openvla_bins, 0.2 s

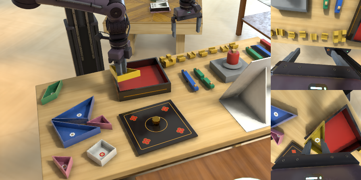R -53 -70 1221, 7 80 60, 36 -58 73, 31. L 237 -272 1432, 7 80 60, -95 23 -20, 110. Base. Camera 1557, -7 -80 -60

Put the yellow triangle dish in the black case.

135 138 132 128 147 141 84 128 128 128 128 128 128 255 128 128 128
